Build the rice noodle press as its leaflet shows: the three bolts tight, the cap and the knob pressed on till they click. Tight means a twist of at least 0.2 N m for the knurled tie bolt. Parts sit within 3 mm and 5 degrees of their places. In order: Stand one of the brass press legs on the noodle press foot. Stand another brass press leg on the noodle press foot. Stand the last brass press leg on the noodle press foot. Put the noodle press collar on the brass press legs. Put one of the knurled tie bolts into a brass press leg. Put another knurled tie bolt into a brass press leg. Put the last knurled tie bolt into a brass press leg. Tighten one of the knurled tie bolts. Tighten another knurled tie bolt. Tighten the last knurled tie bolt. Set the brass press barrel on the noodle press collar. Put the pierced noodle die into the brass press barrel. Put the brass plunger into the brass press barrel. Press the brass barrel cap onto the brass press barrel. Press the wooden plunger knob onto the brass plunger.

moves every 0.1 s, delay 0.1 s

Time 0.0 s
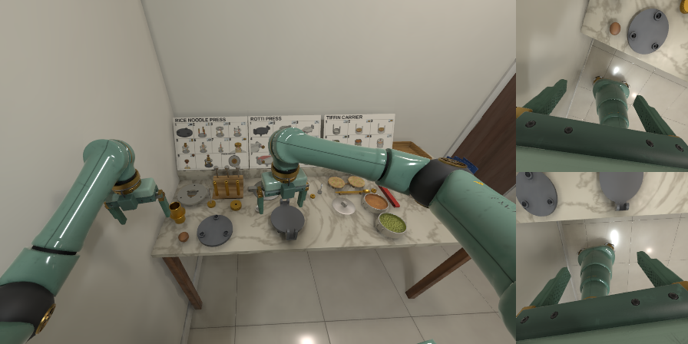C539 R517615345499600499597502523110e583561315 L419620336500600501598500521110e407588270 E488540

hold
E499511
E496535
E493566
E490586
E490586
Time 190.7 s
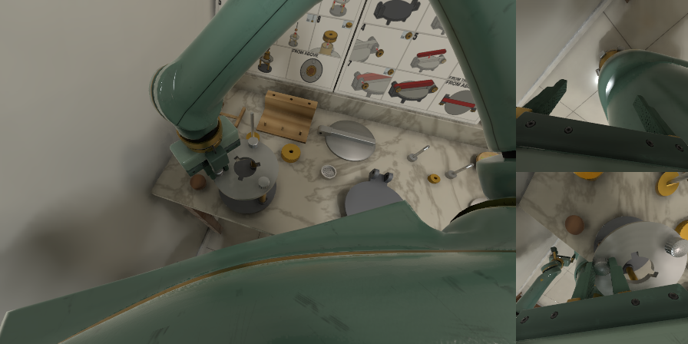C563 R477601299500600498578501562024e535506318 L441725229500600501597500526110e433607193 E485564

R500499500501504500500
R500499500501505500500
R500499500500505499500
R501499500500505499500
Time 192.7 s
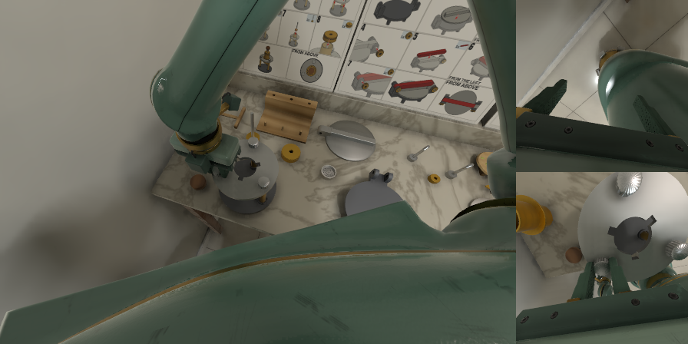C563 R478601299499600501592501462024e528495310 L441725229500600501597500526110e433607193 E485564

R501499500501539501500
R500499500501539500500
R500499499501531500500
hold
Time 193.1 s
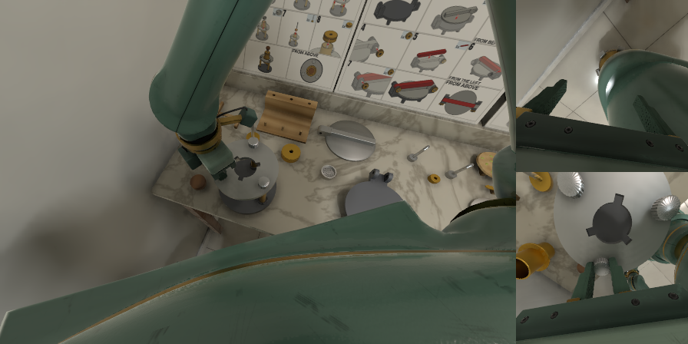C563 R478601298500600502555502417024e522489302 L441725229500600501597500526110e433607193 E485564

R500499500500505501500
hold
hold
R500500500500500500514
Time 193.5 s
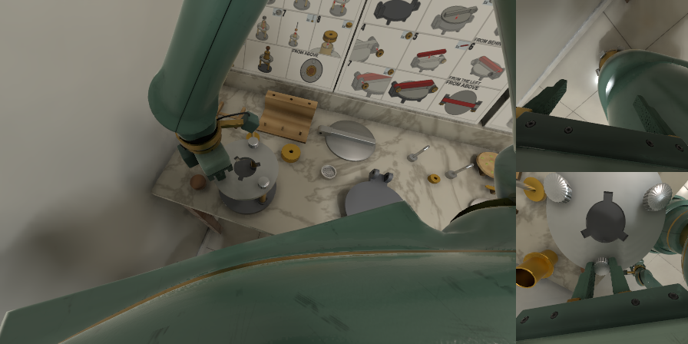C563 R478601298499600502551502414024e522489301 L441725229500600501597500526110e433607193 E485564

hold
hold
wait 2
R501499499500487500500
R501499499500463499500
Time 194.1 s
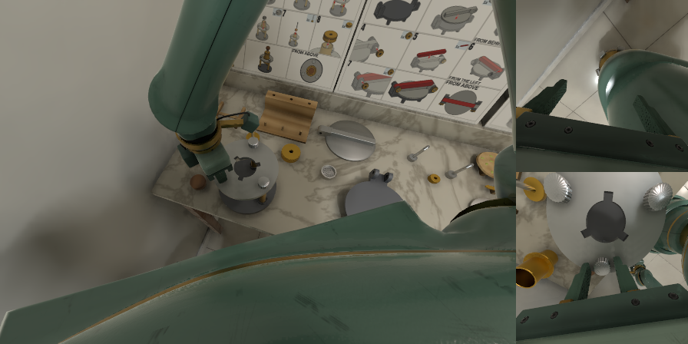C563 R478601299499600502551502414038e522489301 L441725229500600501597500526110e433607193 E485564

R500500500499446499500
R499500501499441499500
R500500501499441499500
R500500500499440500500
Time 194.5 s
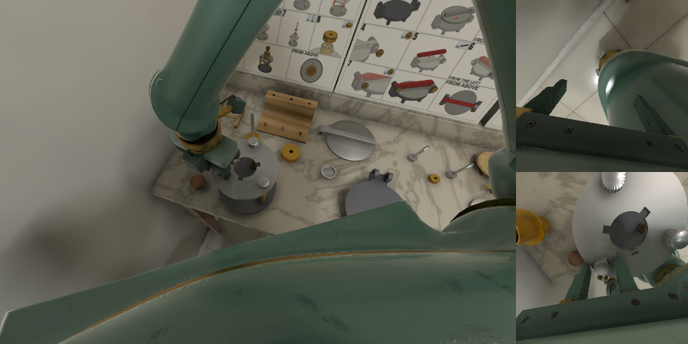C563 R478601299499600501593501464038e527495309 L441725229500600501597500526110e433607193 E485564

R500500500499440500500
R500500500499439499500
R500500500499440499500
R500500499499440499500
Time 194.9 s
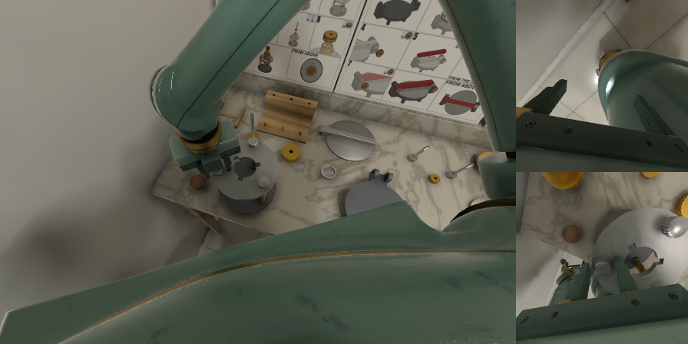C563 R477601299500600499587500549038e533505317 L441725229500600501597500526110e432607193 E485564

R501500500499440499500
R501500500499440499500
R500500500499441499500
R500500499499440500500
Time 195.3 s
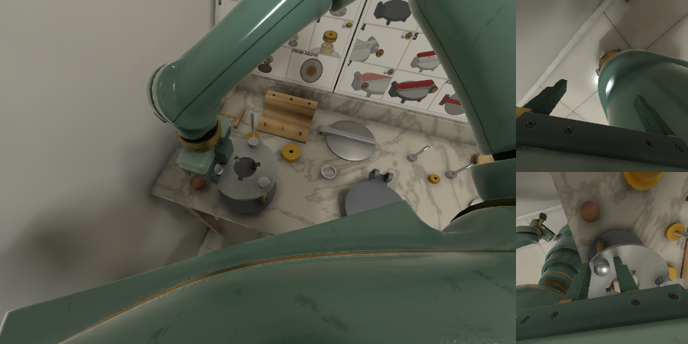C563 R477601299503600499519501598038e538514322 L441725229500600501597500526110e433607193 E485564

R500500499499440500500
R501500500499439499500
R501500500500439499500
R500500500500440500500
